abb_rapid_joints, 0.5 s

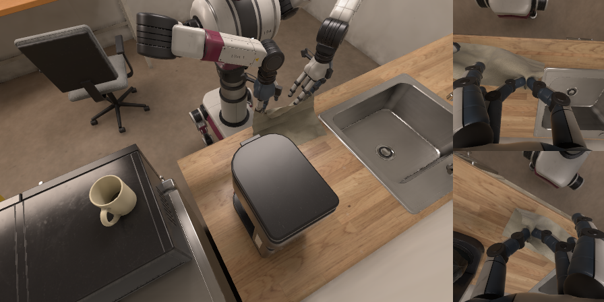R joints 135 24 61 119 -61 -67 -43, 415 -74 1044, 1 -1 -100, -53 85 -1, 0, tips 0 -5 145, 23 78 145, 0 11 146, -23 78 145. L joints 146 26 47 116 128 62 150, 443 128 1061, 0 -1 -100, 4 100 -1, 0, tips 0 5 145, 23 -78 145, 0 -12 146, -23 -85 143. Torso joints 211. Camera 886 -437 1723, -47 20 -86, 46 88 -5
T_ROB_R: MoveAbsJ [134.9,24.3,61.5,118.6,-61.3,-66.9,-42.9], vmax, fine, tool0;
T_ROB_R: g_MoveTo 0.0;
T_ROB_R: Set_thumb [0.0,-5.4,144.9];
T_ROB_R: Set_index [23.0,77.9,144.8];
T_ROB_R: Set_middle [0.0,11.5,146.3];
T_ROB_R: Set_ring [-23.0,77.9,144.8];
T_ROB_L: MoveAbsJ [146.0,26.5,46.8,116.4,128.2,61.6,150.2], vmax, fine, tool0;
T_ROB_L: g_MoveTo 0.0;
T_ROB_L: Set_thumb [0.0,5.4,144.8];
T_ROB_L: Set_index [23.0,-77.8,145.0];
T_ROB_L: Set_middle [0.0,-11.6,146.1];
T_ROB_L: Set_ring [-23.0,-84.6,142.7];
Set_torso [211.2];

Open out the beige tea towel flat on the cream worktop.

T_ROB_R: MoveAbsJ [135.0,24.2,61.6,122.0,-62.2,-65.3,-39.6], vmax, fine, tool0;
T_ROB_R: Set_thumb [0.0,9.6,136.8];
T_ROB_R: Set_index [23.0,78.8,144.6];
T_ROB_R: Set_middle [0.0,-12.8,133.7];
T_ROB_R: Set_ring [-23.0,77.5,145.0];
T_ROB_L: MoveAbsJ [147.1,27.2,46.1,120.4,127.4,59.8,152.4], vmax, fine, tool0;
T_ROB_L: Set_thumb [0.0,-9.9,136.2];
T_ROB_L: Set_index [23.0,-77.9,144.9];
T_ROB_L: Set_middle [0.0,12.5,134.5];
T_ROB_L: Set_ring [-23.0,-88.0,140.2];
